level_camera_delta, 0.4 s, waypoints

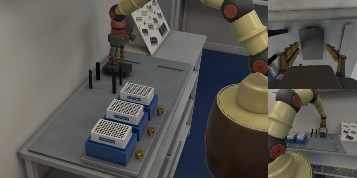R -59 832 1553, 0 100 0, 33 0 94, 106. Base. Camera 1752, 2 53 85, 100 -3 0

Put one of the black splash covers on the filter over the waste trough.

R500500500500500500476 B500500500
